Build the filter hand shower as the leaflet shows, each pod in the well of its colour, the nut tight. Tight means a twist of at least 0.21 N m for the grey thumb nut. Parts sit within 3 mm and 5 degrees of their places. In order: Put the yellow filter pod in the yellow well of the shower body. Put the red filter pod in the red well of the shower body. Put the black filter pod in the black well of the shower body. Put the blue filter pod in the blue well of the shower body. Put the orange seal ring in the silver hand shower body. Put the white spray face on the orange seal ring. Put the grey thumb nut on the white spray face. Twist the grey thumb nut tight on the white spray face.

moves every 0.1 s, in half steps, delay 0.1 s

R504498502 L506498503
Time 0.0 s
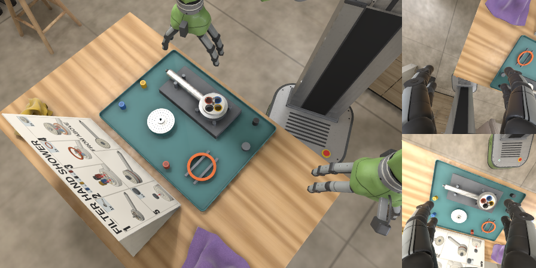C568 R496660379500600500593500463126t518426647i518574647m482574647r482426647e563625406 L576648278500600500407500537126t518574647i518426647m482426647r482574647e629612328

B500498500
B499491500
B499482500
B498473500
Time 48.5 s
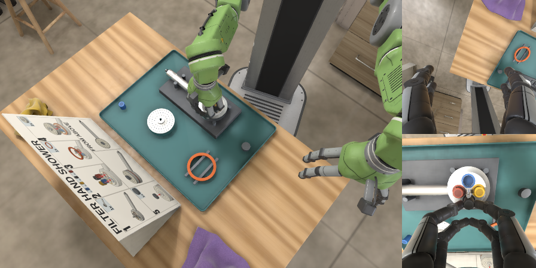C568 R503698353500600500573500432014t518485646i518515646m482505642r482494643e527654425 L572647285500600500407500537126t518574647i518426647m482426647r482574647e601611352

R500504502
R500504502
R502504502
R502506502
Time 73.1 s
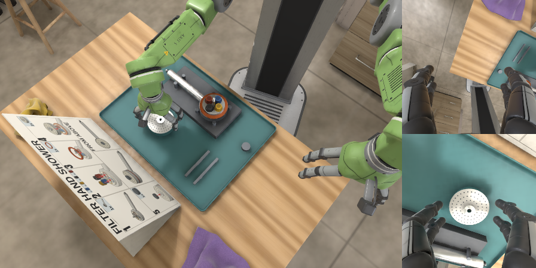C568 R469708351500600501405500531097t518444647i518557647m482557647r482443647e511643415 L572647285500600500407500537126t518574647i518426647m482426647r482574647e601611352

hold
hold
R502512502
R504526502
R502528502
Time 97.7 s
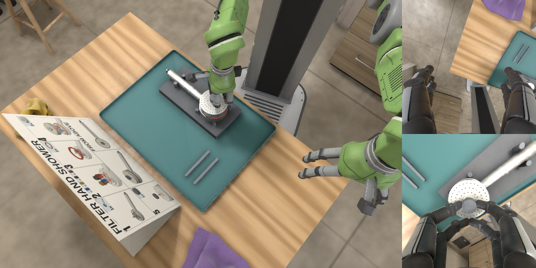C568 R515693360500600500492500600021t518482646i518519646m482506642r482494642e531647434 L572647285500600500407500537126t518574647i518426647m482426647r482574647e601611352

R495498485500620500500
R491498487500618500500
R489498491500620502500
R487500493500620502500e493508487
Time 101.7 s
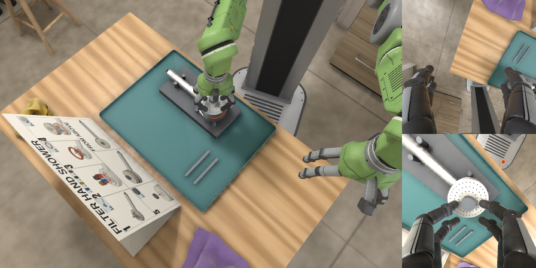C568 R511693355500600500599500511037t518474647i518527647m482526647r482474647e530643429 L572647285500600500407500537126t518574647i518426647m482426647r482574647e601611352

R515498511500382500500e505504509
R513500513500382500500e503508510 Le498498498
R510500517500382500500
R508502519500382500500
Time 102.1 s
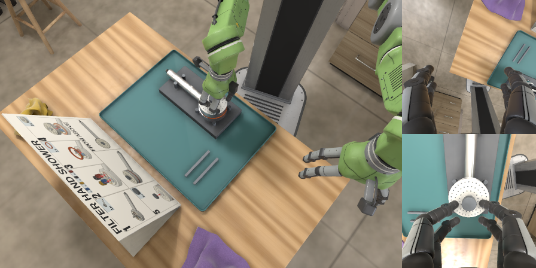C568 R514693357500600500555500583037t518474647i518527647m482526647r482474647e531643432 L572647285500600500407500537126t518574647i518426647m482426647r482574647e601610352

R502498520500382500500
R498498520500382500500
R494498520500382500500
R490500519500382500500
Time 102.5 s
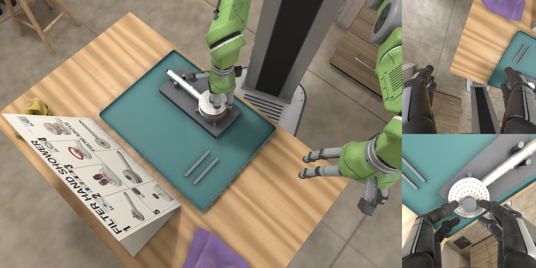C568 R515693360500600500483500599037t518474647i518527647m482526647r482474647e532640436 L572647285500600500407500537126t518574647i518426647m482426647r482574647e601611352

R489500515500382500500
R489500511500386500500
R487498509500402500500
R489498505500426500500
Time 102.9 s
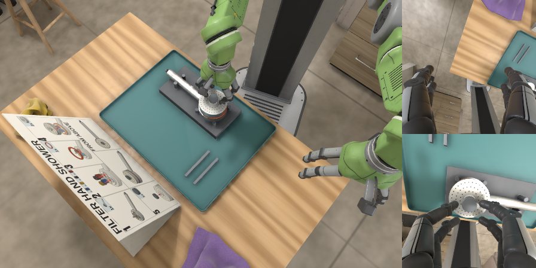C568 R513693364500600500409500542037t518474647i518527647m482526647r482474647e532639438 L572647285500600500407500537126t518574647i518426647m482426647r482574647e601611352

R496498504500458500500
hold
hold
hold
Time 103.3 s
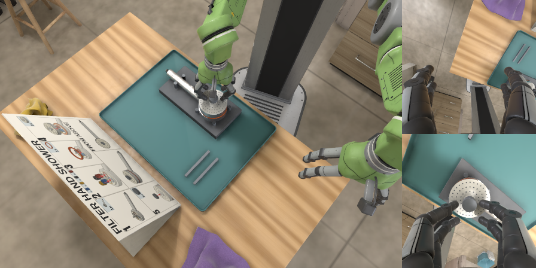C568 R511693364500600500400500508037t518474647i518527647m482526647r482474647e531639438 L572647285500600500407500537126t518574647i518426647m482426647r482574647e601611352

hold
R502500502500520500500t500506500i500493500m500494500r500505500
R502500500500538500500t500511500i500489500m500489500r500511500
R502500500500528500500t500504499i500493498m500494498r500506499
R502500502500514500500t500501500i500498500m500498500r500501500
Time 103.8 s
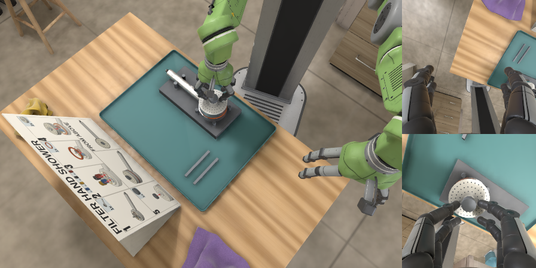C568 R511693364500600500402500518031t518477647i518524647m482524647r482476647e531640438 L572647285500600500407500537126t518574647i518426647m482426647r482574647e601611352

R504500500500528500500i500499499m500497500r500503500
R508498499500554500500t500507499i500492498m500494499r500507499
R513498495500582500500t500513496i500483494m500485495r500516495
R515500491500604500500t501518493i500475490m500479491r500521491
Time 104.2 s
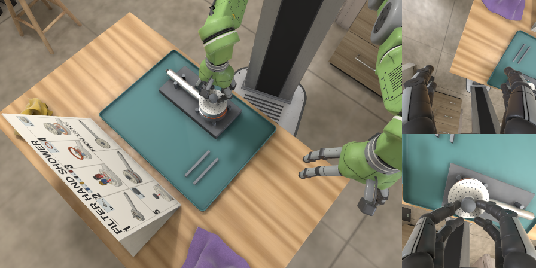C568 R512693364500600500411500545024t518479647i518520647m482517646r482483646e531642438 L572647285500600500407500537126t518574647i518426647m482426647r482574647e601611352

R513500489500612500500
R511500489500614500500t500518493i500474489m500488495r500511495
R507500487500614500500
R502500484500614500500
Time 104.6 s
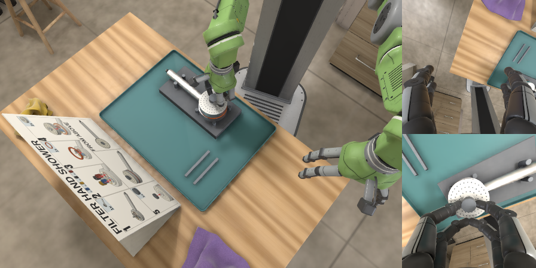C568 R515693361500600500469500595021t519481647i518519646m482505642r482494642e531646435 L572647285500600500407500537126t518574647i518426647m482426647r482574647e601611352

R499500486500614500500
R495500485500616500500t500516493i500476490m500491495r500510495
R493500487500614500500
R489498489500614500500t501516494i500477491m500492496r500509496
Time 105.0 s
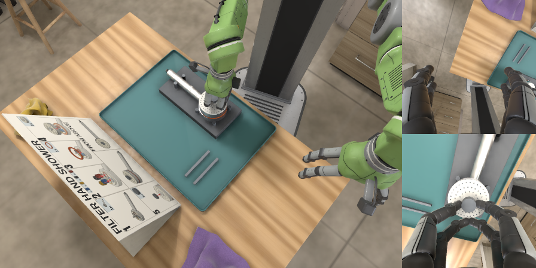C568 R514693357500600500550500587021t518481647i518519646m482505642r482494642e530651431 L572647285500600500407500537126t518574647i518426647m482426647r482574647e601611352

R487498491500614500500
R484498495500614500500i500476491m500491496e493508485
R484500500500614500500t500516494e495500491
R482500504500614500500e494500497
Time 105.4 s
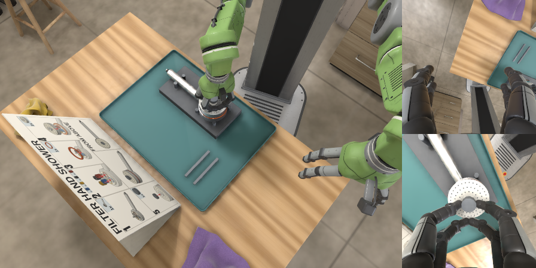C568 R511693355500600500598500521021t519481647i518519647m482505642r482494643e529654427 L572647285500600500407500537126t518574647i518426647m482426647r482574647e601611352

R483500506500614500500t499515494i500477491m500492496r500508496e496500500
R485502511500616502500e498502504
R487502515500614502500t500514495i501479492m500494497r500507497e497502506
R488500517500614500500r500506497e499502506
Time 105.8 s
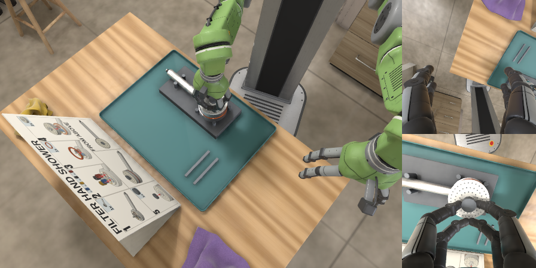C568 R507693356500600500581500441021t518481647i518519647m482505643r482494643e528654428 L572647285500600500407500537126t518574647i518426647m482426647r482574647e601611352

R490500517500614500500e499502508
R494500518500614500500t500513495i501480492m500494497e501502510
R498500520500614500500e503500512
R502500520500616500500e505498515 Le498502498
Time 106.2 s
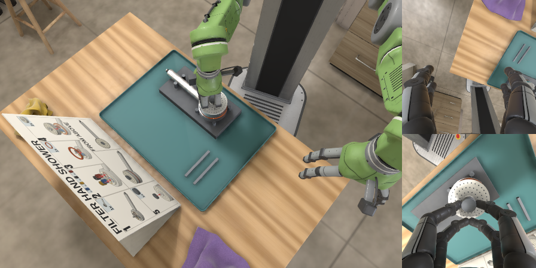C568 R506693360500600500511500401021t518481647i518519647m482506643r482494643e528654430 L572647285500600500407500537126t518574647i518426647m482426647r482574647e601610352

R506500519500616500500e505504513
R508500517500612500500e503510510
R509500513500594500500
R507500509500572500500t500510496i501484494m500496498r500505498
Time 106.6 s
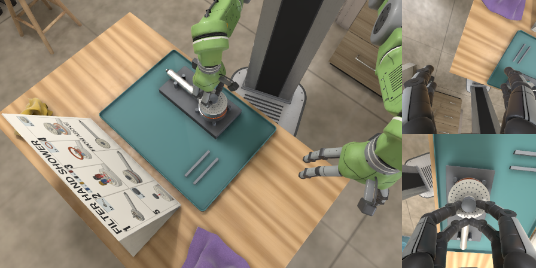C568 R507693363500600500433500426021t518481647i518519647m482506643r482494643e529655433 L572648285500600500407500537126t518574647i518426647m482426647r482574647e601611352

R503500506500538500500t500504499i500495498m500499499r500502499
Rt500499500i500501500m500501500r500499500
Ri500502500m500501500
Rt500499500i500502500m500501500r500498500
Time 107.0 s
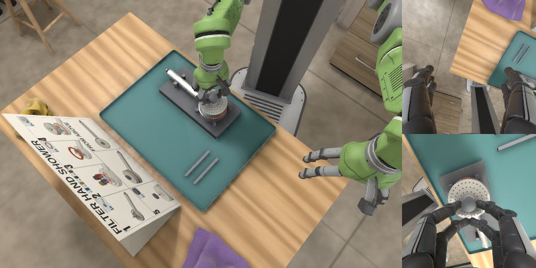C568 R508693364500600500413500451024t518479647i518520647m482507643r482493643e530657434 L572647285500600500407500537126t518574647i518426647m482426647r482574647e601611352

Rt500498500i500502500m500502500r500497500
R500500502500494500500t500495500i500505500m500508501r500491501
R496498500500474500500t500492500i500506500m500515503r500486503
R494496495500448500500t500496500i500504500m500515503r500486503
R493496493500418500500m500511502r500490502
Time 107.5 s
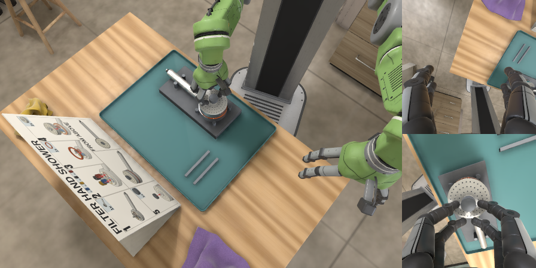C568 R508694364500600500417500444034t518474647i518525647m482514644r482485644e529656434 L572647285500600500407500537126t518574647i518426647m482426647r482574647e601611352

R491498489500394502500m500506501r500494501
R493498485500384502500m500504501
R498498484500382500500
R502496482500382500500
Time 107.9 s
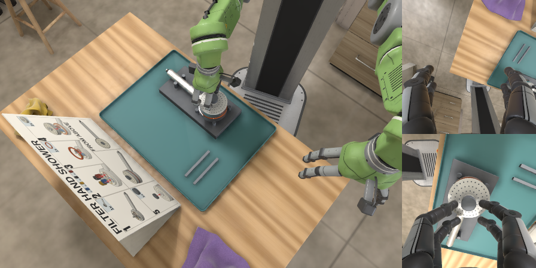C568 R506693361500600500473500404037t518473647i518526647m482525646r482475646e529653432 L572647285500600500407500537126t518574647i518426647m482426647r482574647e601611352

R506496482498382500500
R509498485498382500500
R513500489500382500500
R515500493500382500500
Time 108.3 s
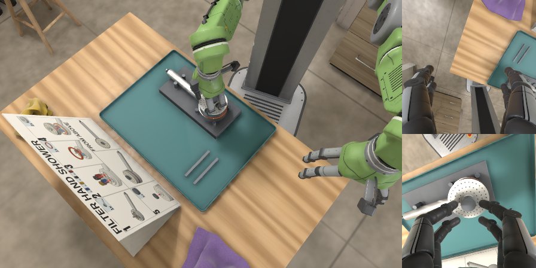C568 R506693358500600500547500412037t518473647i518526647m482526647r482474646e528649429 L572647285500600500407500537126t518574647i518426647m482426647r482574647e601611352

R516498496500382500500
R518498498500382500500
R518496500500382500500
R518498504498384500500
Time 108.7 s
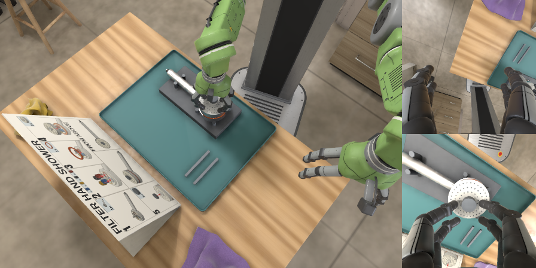C568 R509693356500600500598500480037t518473647i518526647m482526647r482474646e529645429 L572647285500600500407500537126t518574647i518426647m482426647r482574647e601611352

R515500509498382500500e505498509
R515500513500382500500e505510509 Le498498498
R515498515500382500500e505506509
R510498517500382500500e503504510
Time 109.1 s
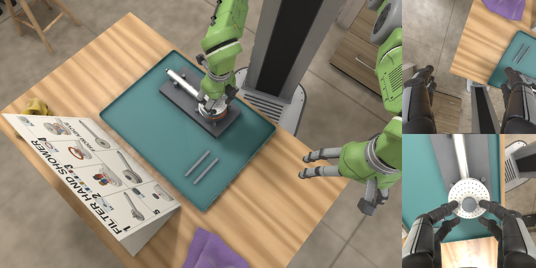C568 R513693356500600500572500569037t518473647i518526647m482526647r482474646e530644431 L572647285500600500407500537126t518574647i518426647m482426647r482574647e601611352

R506498519500382500500
R502500520500382500500
R498500518500382500500
R494500518500382500500
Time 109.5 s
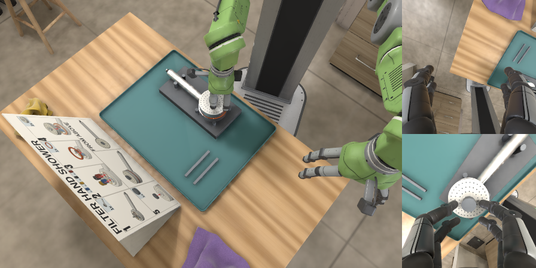C568 R515693360500600500494500600037t518473647i518526647m482526647r482474646e531643435 L572647285500600500407500537126t518574647i518426647m482426647r482574647e601610352

R492498517500382500500
R489500515500382500500
R487500513500384500500
R487498509500402500500
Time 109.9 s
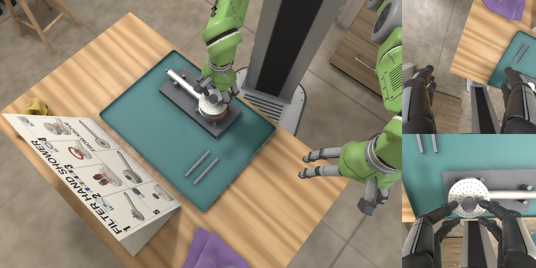C568 R513693363500600500420500560037t518473647i518526647m482526647r482474646e532640438 L572647285500600500407500537126t518574647i518426647m482426647r482574647e601610352

R491498507500426500500
R496498504500460500500
R500500502500486500500
hold
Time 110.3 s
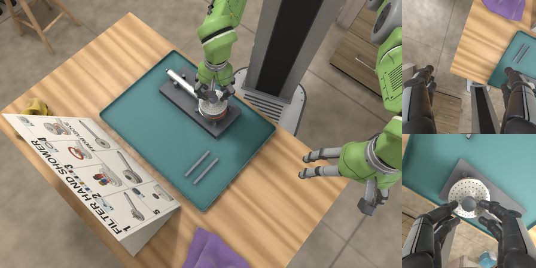C568 R511693364500600500400500509037t518473647i518526647m482526647r482474646e531640438 L572647285500600500407500537126t518574647i518426647m482426647r482574647e601610352

hold
hold
R504498502500532502500t500507500i500494500m500494500r500505501
R508498503500558502500t500512500m500489500r500510501
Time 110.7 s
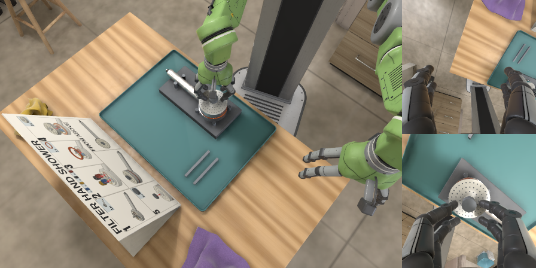C568 R511693364500600500401500511037t518473647i518526647m482526647r482474646e531640438 L572647285500600500407500537126t518574647i518426647m482426647r482574647e601610352

R506500501500544500500t500506500i500494500m500495500
R504500500500520500500i500494500m500494500r500506500
R504498500500528500500t500504498i500498499m500498499r500502499
R506500499498552500500t500511496i500490496m500490496r500509496
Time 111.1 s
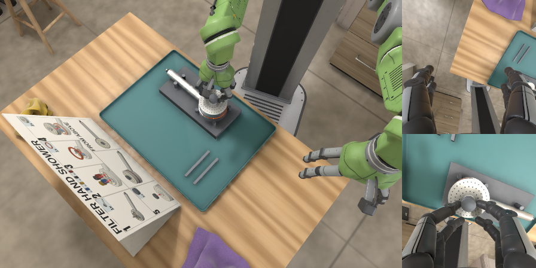C568 R512693364500600500408499538025t518479648i518520647m482518647r482483647e532642438 L572647285500600500407500537126t518574647i518426647m482426647r482574647e601610352

R509500495498580500500t500517494i500482492m500482493r500517492
R509500493500602500500t501519492i500477490m500479491r500521490
R509500489500612500500m500486494r500514494
R505500486500612500500i500478491
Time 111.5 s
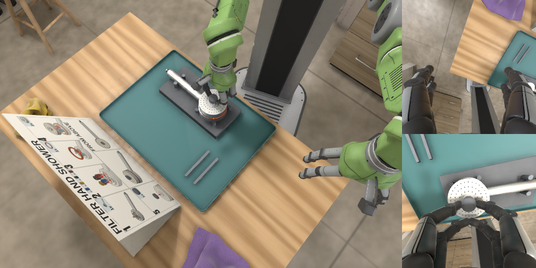C568 R514693362500600500448500585021t518481647i518519646m482506642r482495642e532645437 L572647285500600500407500537126t518574647i518426647m482426647r482574647e601610352

R501500486500612500500t500518493
R500500484500614500500
R495500485500614500500
R491498487500614500500
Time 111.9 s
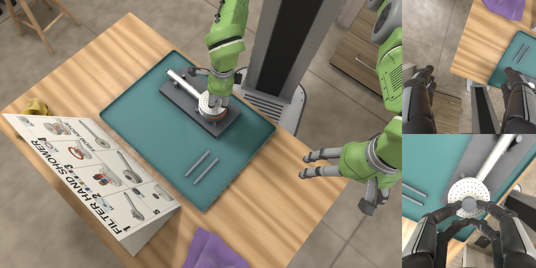C568 R515694358500600500527500596021t518482646i518519646m482506642r482495642e531650433 L572647285500600500407500537126t518574647i518426647m482426647r482574647e601611352

R489498489500612500500
R487500491500612500500
R485500493500612500500t500516494i500479492m500491496r500508496e494508483
R484500497500612500500e493502487
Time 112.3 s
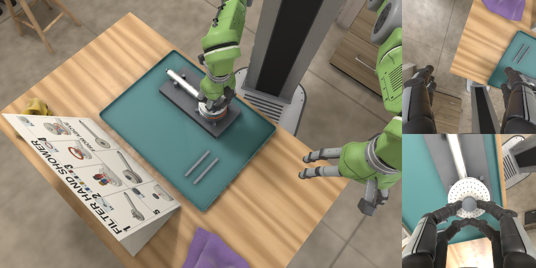C568 R512694355500600500589500545021t518483646i518520646m482506642r482495642e530654428 L572647285500600500407500537126t518574647i518426647m482426647r482574647e601611352

R484500500500612500500t500515494i500479492m500492496r500507496e495500493
R484498502498612500500t500514495i500480493m500493497r500507497e494500495
R483498506498612500500i500481493r500506497e496500500
R485500511500612500500m500494497e496502504
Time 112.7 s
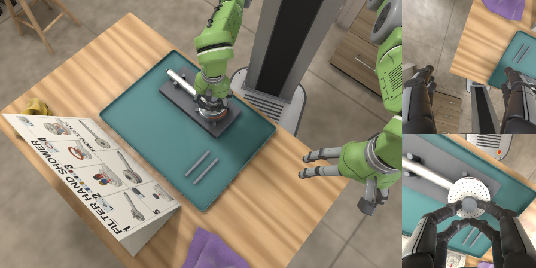C568 R508694356500600500594500465021t518482647i518520646m482506643r482495642e528654427 L572647285500600500407500537126t518574647i518426647m482426647r482574647e601611352

R487500513500612500500t500514495i500482493e498502504
R491500513500614500500t500513495m500495498r500505498e499502506
R494498518500614500500i500483494r500504498e501502508
R498498518500612500500m500496498e503502510
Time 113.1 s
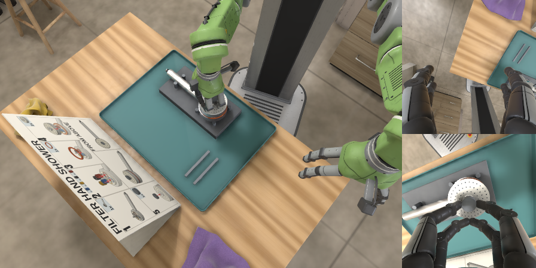C568 R506694358500600500538500408021t518482647i518519646m482507643r482494642e528654428 L572647285500600500407500537126t518574647i518426647m482426647r482574647e601610352

R502498518500612500500e505500513
R506498517500612500500i500484494e505498513
R508498517500614500500t501513495e503500512
R511500515500610500500e505506509
